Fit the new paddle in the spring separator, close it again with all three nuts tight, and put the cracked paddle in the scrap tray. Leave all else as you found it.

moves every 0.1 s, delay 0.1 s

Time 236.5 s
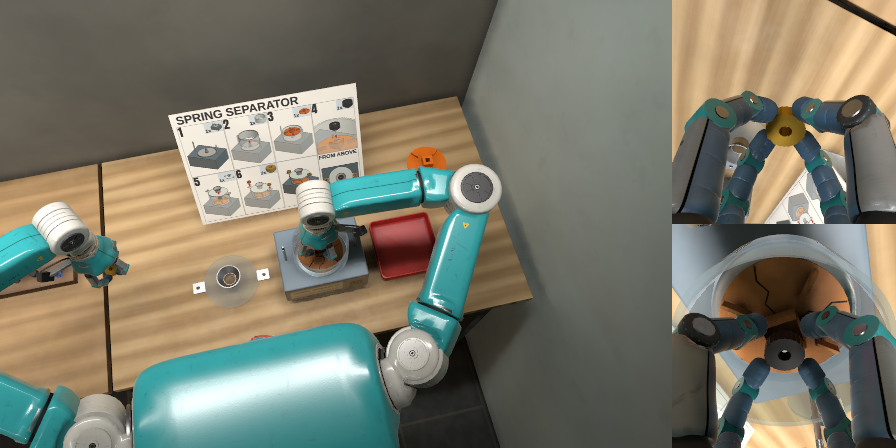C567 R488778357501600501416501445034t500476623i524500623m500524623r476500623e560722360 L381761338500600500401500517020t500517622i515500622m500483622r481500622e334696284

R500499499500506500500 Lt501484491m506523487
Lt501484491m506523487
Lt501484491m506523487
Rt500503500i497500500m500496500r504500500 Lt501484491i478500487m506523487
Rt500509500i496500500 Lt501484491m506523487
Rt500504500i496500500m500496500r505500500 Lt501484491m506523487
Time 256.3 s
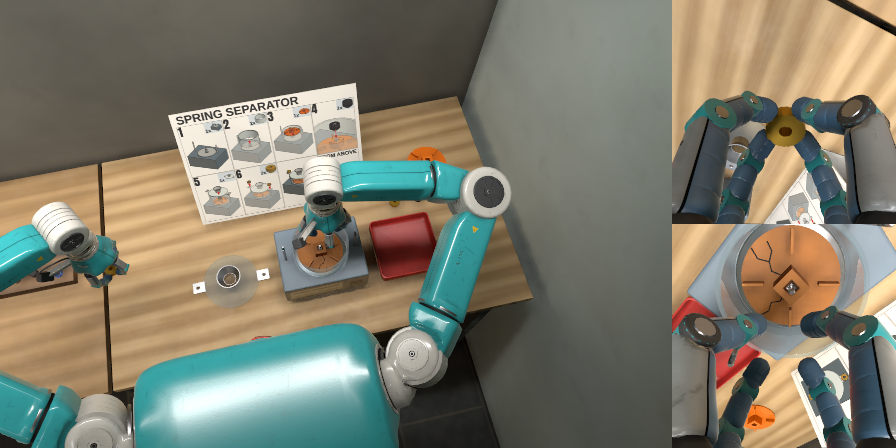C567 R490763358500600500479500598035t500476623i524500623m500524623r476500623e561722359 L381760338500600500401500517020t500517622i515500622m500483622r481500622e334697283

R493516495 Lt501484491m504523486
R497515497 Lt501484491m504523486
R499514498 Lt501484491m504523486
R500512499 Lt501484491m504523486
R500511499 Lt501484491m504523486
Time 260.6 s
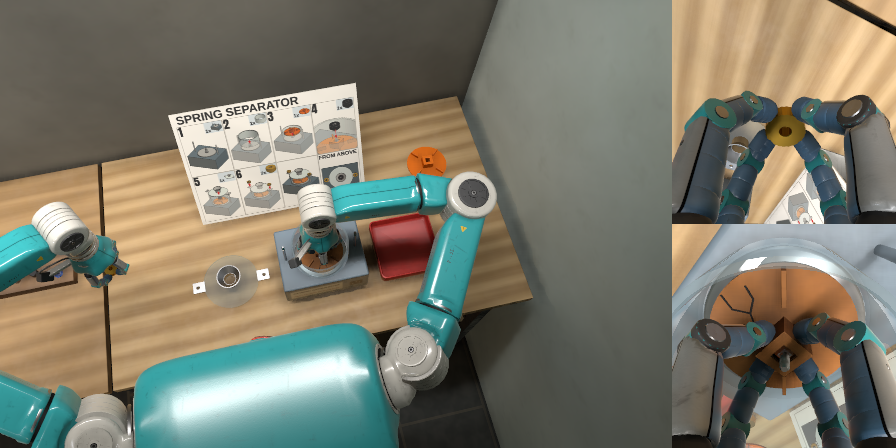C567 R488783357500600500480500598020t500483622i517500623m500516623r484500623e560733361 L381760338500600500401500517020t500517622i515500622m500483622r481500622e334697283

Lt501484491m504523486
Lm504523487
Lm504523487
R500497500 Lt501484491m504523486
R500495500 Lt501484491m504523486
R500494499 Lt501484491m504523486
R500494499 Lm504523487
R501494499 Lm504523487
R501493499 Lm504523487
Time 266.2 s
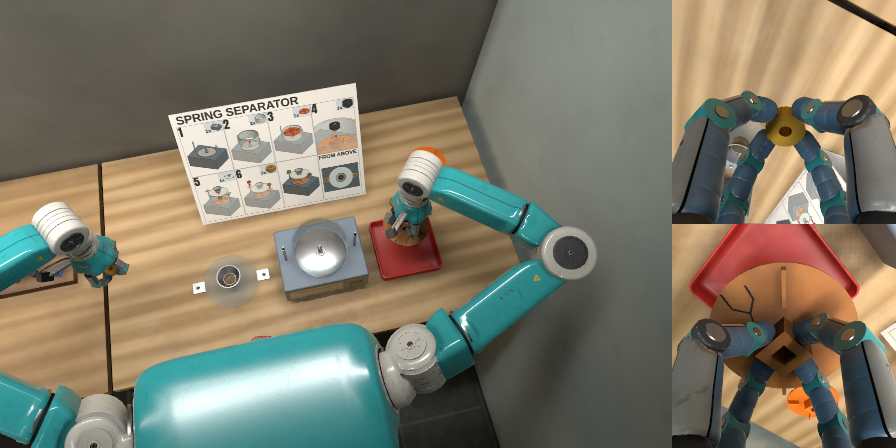C567 R536777369500600499480501598020t500483622i517500623m500516623r484500623e597725330 L381760338500600500401500517020t500517622i515500622m500483622r482500622e334697283

R501526498 Lt501484491m503523486
R501525498e500505501 Lt501484491m503523486
R500523499 Lt501484491m503523486
R500521500 Lt501484491m503523486
R500520500 Lt501484491m503523486
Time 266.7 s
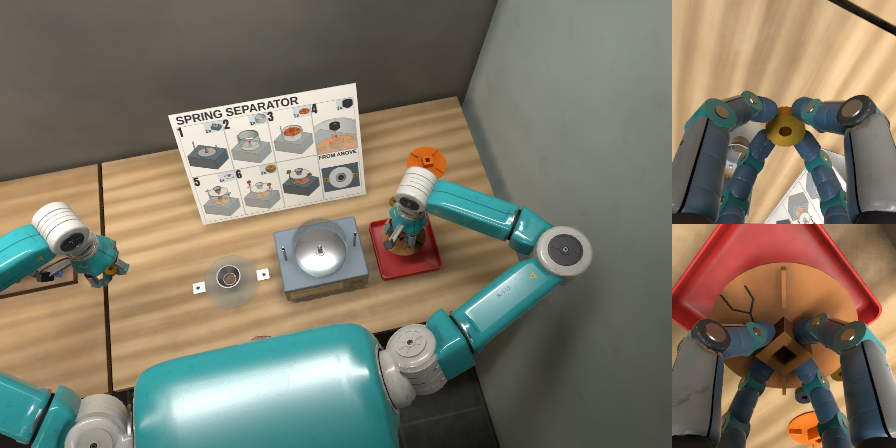C567 R537789369500600499480500598020t500483622i517500623m500516623r484500623e598728330 L381760338500600500401500517020t500517622i515500622m500483622r482500622e334697283

R500518499 Lt501484491m503523486
R501515499 Lt501484491m503523486
R501513499 Lt501484491m503523486
R500510500 Lt501484491m503523486
R500506500 Lm503523486
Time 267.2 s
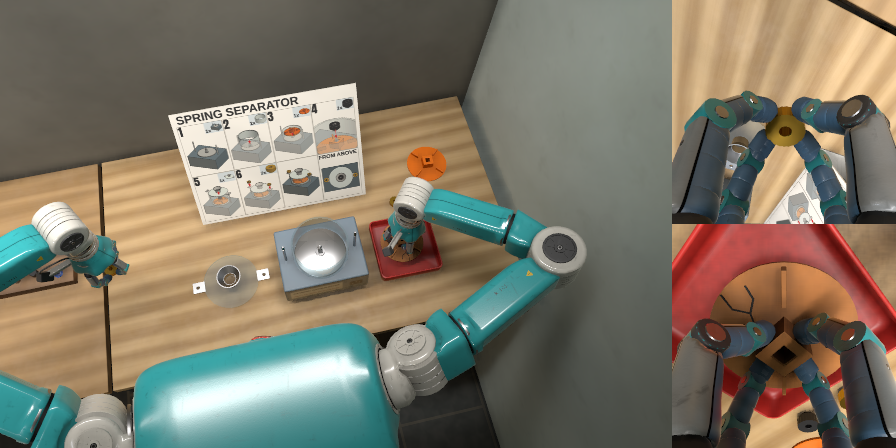C567 R537800369500600500480500598020t500483622i517500623m500516623r484500623e597733332 L381760338500600500401500517020t500517622i515500622m500483622r482500622e334697283

Lm503523486
Lm503523486
Lm503523486
Lm503523486
R500500499 Lm503523486
R500501499 Lm503523486
R500502499 Lm503523486
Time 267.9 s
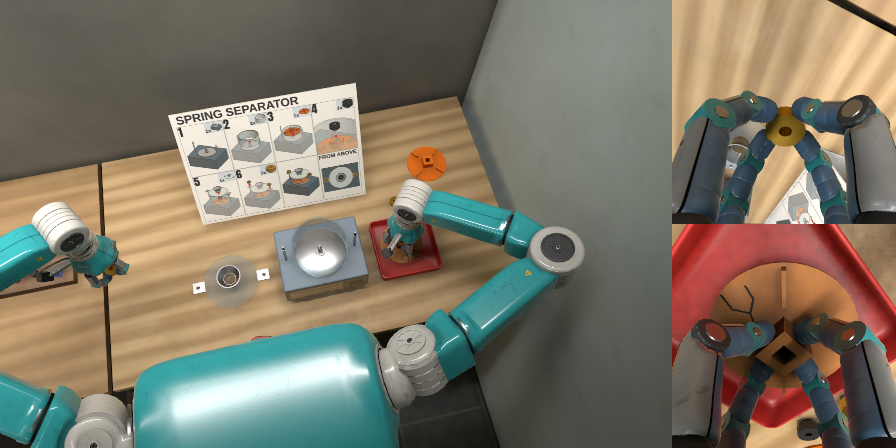C567 R537802369500600500480500598020t500483622i517500623m500516623r484500623e597733332 L381760338500600500401500517020t500517622i515500622m500483622r482500622e334697283

R500502499 Lm503523486
R500502499 Lm503523486
R500501499 Lm503523486
R501501500 Lm503523486
R501501500 Lm503523486
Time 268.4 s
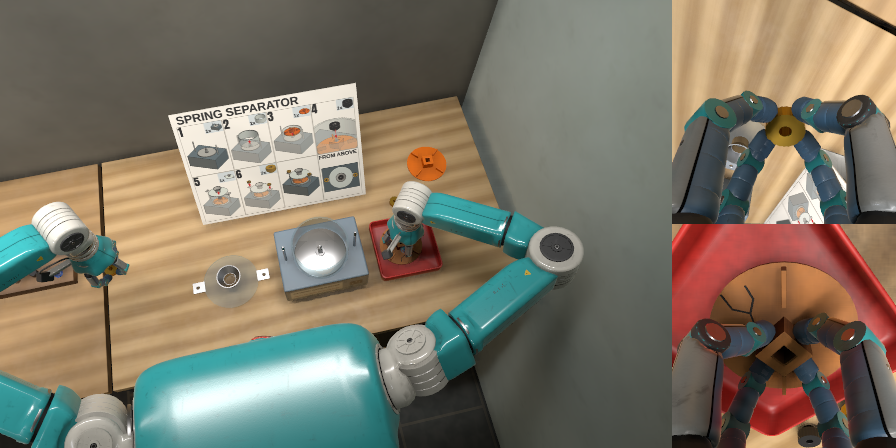C567 R537803369500600500480500598020t500483622i517500623m500516623r484500623e597734332 L381760338500600500401500517020t500517622i515500622m500483622r482500622e334697283

R500501499 Lm503523486
R499501499 Lm503523486
R500501499 Lm503523486
R501501500 Lm503523486
R501501500 Lm503523486
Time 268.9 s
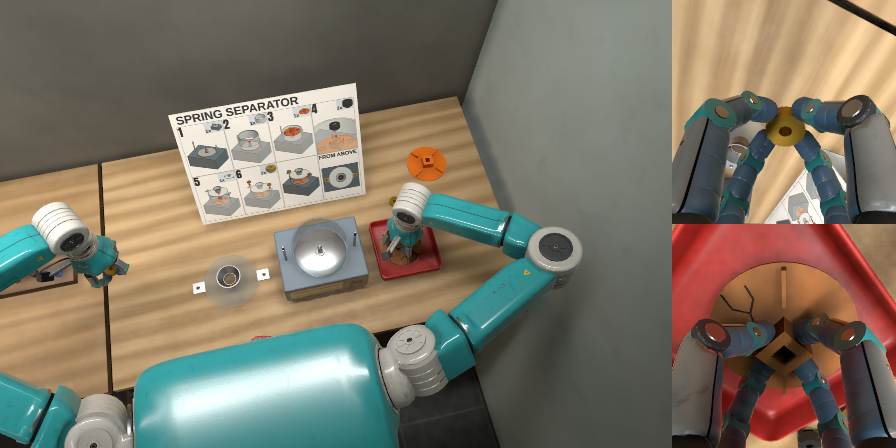C567 R537805369500600499480500598020t500483622i517500623m500516623r484500623e597735332 L381760338500600500401500517020t500517622i515500622m500483622r482500622e334697283

R500501499 Lm503523486
Lm503523486
R500499499 Lm503523486
Lm503523486
Lm503523486
Lm503523486
Lm503523486
Lm503523486
Rt500512494i481500489m500481489r519499489 Lm503523486
Rt500505498i492500497m500492497r508500497 Lm503523486
Rt500499500i501500500m500501500r499500500 Lm503523486
Rt500498500i502500500m500502500r498500500 Lm503523486
Rt500497500i503500500m500503500r497500500 Lm503523486
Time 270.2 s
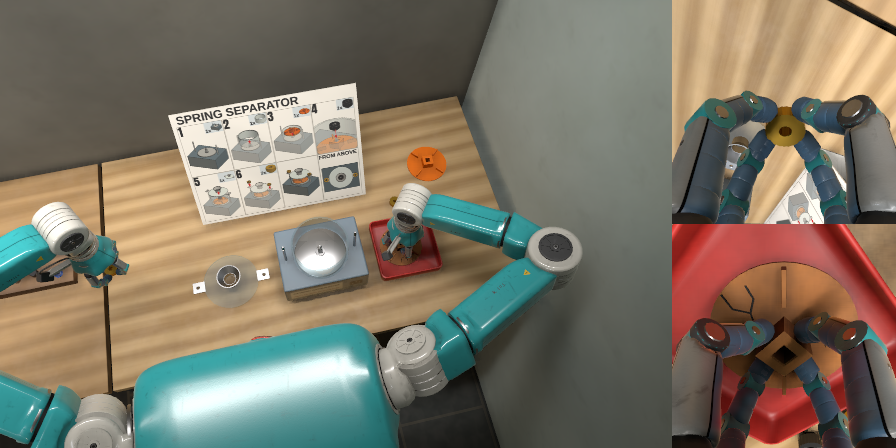C567 R537805369500600500480500598024t500481623i519500623m500518623r482500623e597735332 L381760338500600500401500517020t500517622i515500622m500483622r482500622e334697283

Rt500496500i504500500m500503500r496500500 Lm503523486
Rt500494500i506500500m500507500r493500500 Lm503523486
Rt500496500 Lm503523486
Lm503523486
Rt500499500 Lm503523486
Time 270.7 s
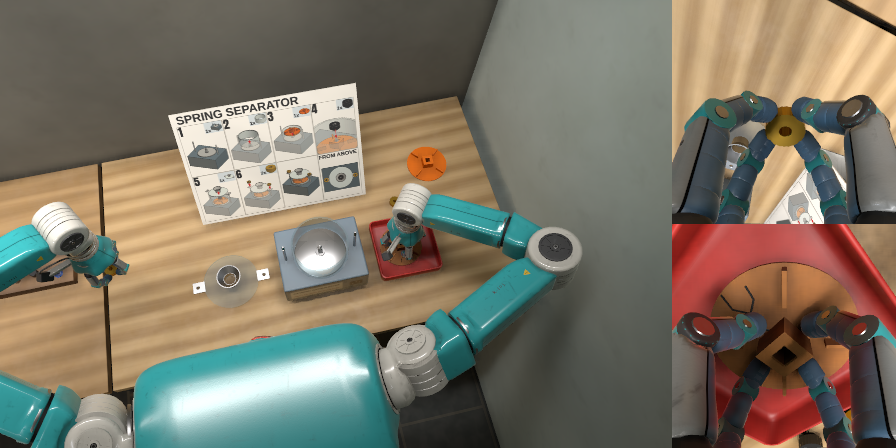C567 R537805369500600500480500598036t500475623i525500623m500525623r475500623e597735332 L381760338500600500401500517020t500517622i515500622m500483622r482500622e334697283

Lm503523486
Lm503523486
Lm503523486
Lm503523486
Lm503523486
R500498499 Lm503523486
R500494499 Lm503523486
R500489499 Lm503523486
R500485500 Lm503523486
R500482500 Lm503523486
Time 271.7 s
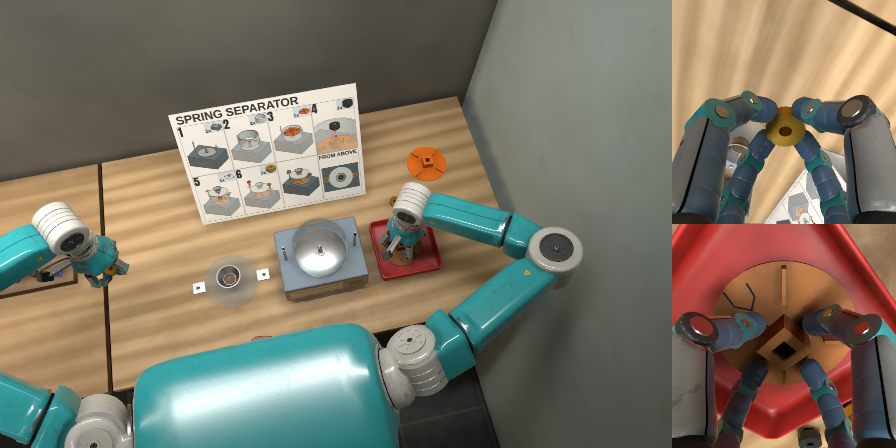C567 R537803368500600500480500598038t500475623i526500623m500526623r474500623e597733332 L381760338500600500401500517020t500517622i515500622m500483622r482500622e334697283

R501480501 Lm503523486
R502479503 Lm503523486
R503480508 Lm503523486
R505482514500501500500 Lm503523486
R506487520500502500500 Lm503523486
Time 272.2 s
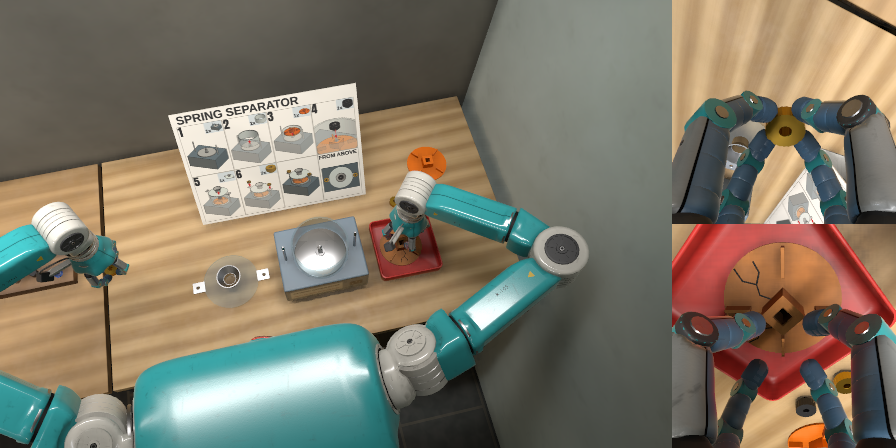C567 R538793371500600500480500598038t500475623i526500623m500526623r474500623e597730331 L381760338500600500401500517020t500517622i515500622m500483622r482500622e334697283

R508493525500502500500 Lm503523486
R509497527 Lm503523486
R509498528500501500500 Lm503523486
R510498529500502500500 Lm503523486
R511497530500502500500 Lm503523486
